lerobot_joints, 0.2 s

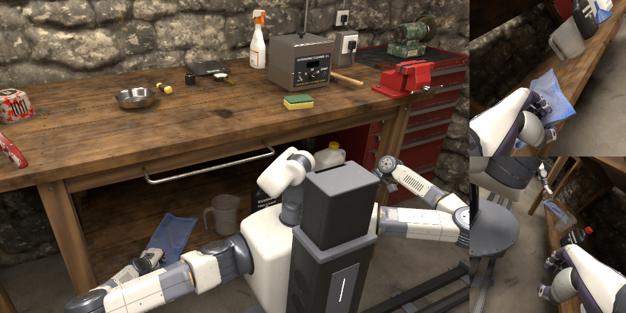R joints 81 137 -71 136 135 -76 -63, 198 -394 620, 0 -2 -100, 50 87 -1, 30, tips 15 24 125, 21 70 126, 4 69 125, -13 70 121, -28 72 109. L joints 66 99 -101 124 116 -6 -46, 411 342 438, 26 -18 -95, -78 53 -32, 28, tips 15 -26 124, 21 -69 125, 4 -70 125, -13 -67 122, -27 -69 109. Torso joints 244. Base. Camera -574 456 1477, 79 -35 -50, -41 -91 -2
{"right_j1.pos": 81.0, "right_j2.pos": 136.7, "right_j3.pos": -70.7, "right_j4.pos": 135.5, "right_j5.pos": 135.5, "right_j6.pos": -76.0, "right_j7.pos": -62.8, "right_grip.pos": 31, "right_thumb_x.pos": 15.0, "right_thumb_y.pos": 24.3, "right_thumb_z.pos": 124.5, "right_index_x.pos": 20.8, "right_index_y.pos": 69.7, "right_index_z.pos": 125.8, "right_middle_x.pos": 4.2, "right_middle_y.pos": 69.3, "right_middle_z.pos": 125.5, "right_ring_x.pos": -12.6, "right_ring_y.pos": 69.5, "right_ring_z.pos": 121.3, "right_little_x.pos": -28.0, "right_little_y.pos": 71.9, "right_little_z.pos": 109.3, "left_j1.pos": 66.2, "left_j2.pos": 99.0, "left_j3.pos": -100.7, "left_j4.pos": 124.0, "left_j5.pos": 116.1, "left_j6.pos": -5.9, "left_j7.pos": -46.0, "left_grip.pos": 29, "left_thumb_x.pos": 15.4, "left_thumb_y.pos": -26.1, "left_thumb_z.pos": 123.6, "left_index_x.pos": 20.7, "left_index_y.pos": -68.7, "left_index_z.pos": 125.1, "left_middle_x.pos": 3.7, "left_middle_y.pos": -69.8, "left_middle_z.pos": 124.9, "left_ring_x.pos": -12.9, "left_ring_y.pos": -67.1, "left_ring_z.pos": 121.8, "left_little_x.pos": -27.5, "left_little_y.pos": -69.3, "left_little_z.pos": 109.5, "t1.pos": 244.1, "forward.pos": 0.0, "left.pos": 0.0, "turn_left.pos": 0.0}

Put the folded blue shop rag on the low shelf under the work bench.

{"right_j1.pos": 80.9, "right_j2.pos": 136.6, "right_j3.pos": -70.7, "right_j4.pos": 135.5, "right_j5.pos": 135.5, "right_j6.pos": -76.0, "right_j7.pos": -62.8, "right_grip.pos": 31, "right_thumb_x.pos": 14.9, "right_thumb_y.pos": 23.9, "right_thumb_z.pos": 124.5, "right_index_x.pos": 20.8, "right_index_y.pos": 70.4, "right_index_z.pos": 125.7, "right_middle_x.pos": 4.2, "right_middle_y.pos": 69.3, "right_middle_z.pos": 125.5, "right_ring_x.pos": -12.6, "right_ring_y.pos": 69.5, "right_ring_z.pos": 121.3, "right_little_x.pos": -27.9, "right_little_y.pos": 71.8, "right_little_z.pos": 109.3, "left_j1.pos": 84.0, "left_j2.pos": 101.1, "left_j3.pos": -118.2, "left_j4.pos": 123.6, "left_j5.pos": 131.1, "left_j6.pos": -6.8, "left_j7.pos": -64.1, "left_grip.pos": 21, "left_thumb_x.pos": 15.4, "left_thumb_y.pos": -34.1, "left_thumb_z.pos": 122.6, "left_index_x.pos": 20.7, "left_index_y.pos": -63.7, "left_index_z.pos": 124.1, "left_middle_x.pos": 3.7, "left_middle_y.pos": -66.8, "left_middle_z.pos": 124.8, "left_ring_x.pos": -12.9, "left_ring_y.pos": -64.2, "left_ring_z.pos": 121.8, "left_little_x.pos": -27.7, "left_little_y.pos": -66.1, "left_little_z.pos": 109.5, "t1.pos": 244.0, "forward.pos": 0.0, "left.pos": 0.1, "turn_left.pos": 0.0}
